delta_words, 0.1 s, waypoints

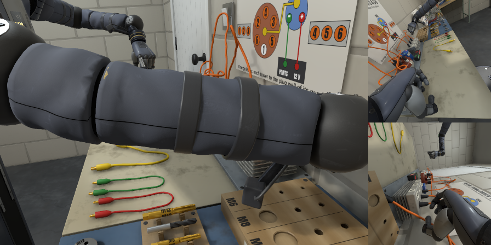R 176 198 403, 52 63 57, -46 -35 81, 10, tips 18 29 106, 18 64 108, 6 44 74, -10 40 66, -22 39 60. L -184 179 945, -15 98 -9, -53 0 85, 15, tips 17 -26 106, 17 -69 107, 6 -43 74, -10 -40 66, -21 -39 60. Base. Camera 321, -2 37 93, 100 6 0

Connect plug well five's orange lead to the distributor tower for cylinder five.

R right 6 down 7 near 3 tipnear 1 open 1t500500500m500500500r500500500l500500500 L right 0 tipaway 0 close 1t500501500i500500500m500500500r500500500l501499500 B500500500
